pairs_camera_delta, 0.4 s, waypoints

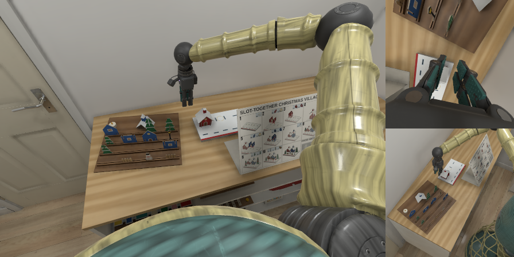R -31 -138 874, 0 67 74, -26 -72 65, 28. Base. Head -24 49. Camera 741, 0 -66 -75

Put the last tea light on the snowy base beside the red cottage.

position x=-153 y=+17 z=+11 rotation rx=+0.2 ry=+0.5 rz=+0.3 grip=+37 | base forward=+0 left=+0 turn_left=+0.0
